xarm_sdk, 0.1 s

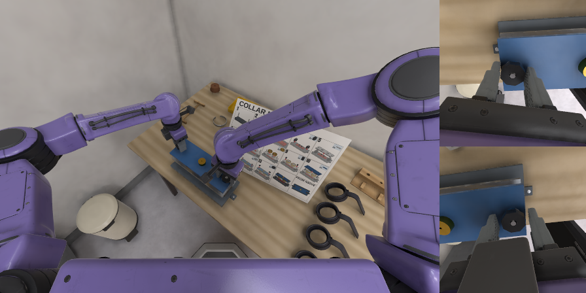R 387 -24 938, 0 0 -100, -56 -83 0, 49. L 533 165 940, 0 0 -100, -78 -62 0, 39. Base. Head 0 55. Camera 122 0 1512, 57 0 -82, 0 -100 0
right.set_servo_cartesian([386.6, -24.1, 938.4, -180.0, 0.0, -34.4])
right.set_gripper_position(442)
left.set_servo_cartesian([533.3, 165.5, 940.3, -179.7, 0.0, -51.6])
left.set_gripper_position(355)
base.move(0.0, 0.0, 0.0)
head.move(0.0, 54.9)

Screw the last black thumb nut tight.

right.set_servo_cartesian([387.1, -23.9, 938.1, -180.4, -0.2, -17.4])
right.set_gripper_position(455)
left.set_servo_cartesian([533.4, 165.5, 940.1, -179.8, 0.0, -34.6])
left.set_gripper_position(455)
